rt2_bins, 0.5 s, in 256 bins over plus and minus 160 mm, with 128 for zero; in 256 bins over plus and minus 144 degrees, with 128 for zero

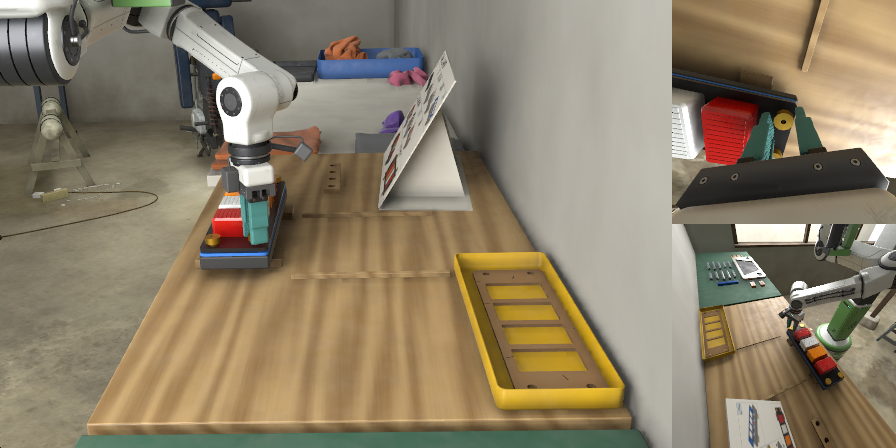R 552 217 76, 0 -1 -100, 56 -83 1, 32. Base. Camera 937 -939 533, -20 92 -35, 98 20 -3

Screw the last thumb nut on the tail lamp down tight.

0 128 128 128 128 128 185 169 128 128 128
